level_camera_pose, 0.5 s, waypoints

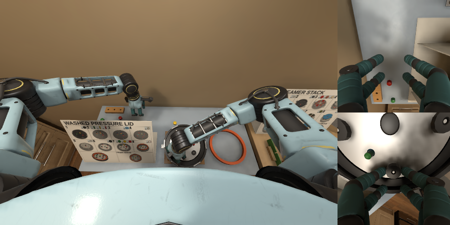R 32 643 105, -6 100 -6, 64 0 -77, 24, tips 19 -20 131, 19 20 131, -19 20 131, -19 -20 131. L -170 574 339, 0 100 0, -3 0 -100, 34, tips 18 25 131, 19 -25 131, -19 -25 131, -19 25 131. Base. Head 0 60. Camera 730, 0 87 49, 100 0 0
R508661276494600494564500423024t500500500i500500500m500500500r500500500 L457644335500600500497500400034t500500500i500500500m500500500r500500500 B500500500 E500500

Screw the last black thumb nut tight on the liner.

R507661277492600497542500409003t500528485i500459474m500461478r500539478 L458644335500600500497500400034t500501500
